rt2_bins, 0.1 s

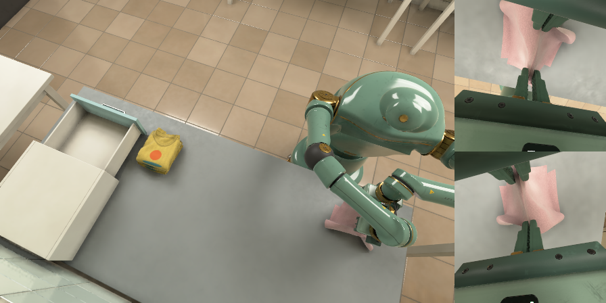R 585 20 122, -15 0 -99, -3 100 1, 2. L 502 17 123, 12 0 -99, 2 -100 0, 9. Base. Camera 850 -359 1060, -35 -16 -92, -38 93 -2

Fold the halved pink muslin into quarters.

0 128 128 134 127 128 127 255 128 128 134 128 128 127 244 128 128 128
